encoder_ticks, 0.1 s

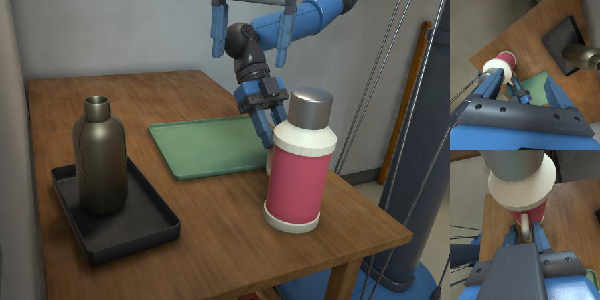R joints -3 6 75 46 -78 -89, 474 -37 127, 6 71 -70, 99 -11 -2, 34. L joints -22 39 71 0 -110 -123, 609 6 321, 0 0 -100, 57 -82 0, 85. Torso joints 845. Base. Camera 1001 454 461, -56 -69 -46, -80 60 7
2013,2112,2902,2572,1164,1034,34,1802,2494,2853,2049,796,645,85,845,0,0,2048

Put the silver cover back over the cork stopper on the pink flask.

2048,2093,2974,2566,1102,1048,34,1802,2493,2854,2049,795,645,85,845,0,0,2048
